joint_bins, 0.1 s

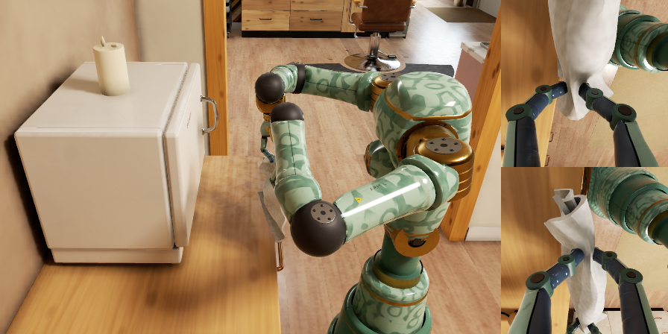R joints 87 42 -72 120 99 -99 -113, 322 -81 1059, -8 11 -99, -98 -20 6, 3, tips 0 -6 98, 0 8 99. L joints 85 35 -70 124 97 -101 100, 297 47 1059, -8 -11 -99, -98 -19 10, 5, tips 0 -1 96, 0 -17 96. Torso joints 418. Camera 379 851 1603, 0 -85 -52, -100 0 0

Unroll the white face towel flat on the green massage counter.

127 127 128 132 136 128 140 0 128 128 128 128 128 128 125 131 130 132 136 128 127 0 128 128 128 128 128 128 128
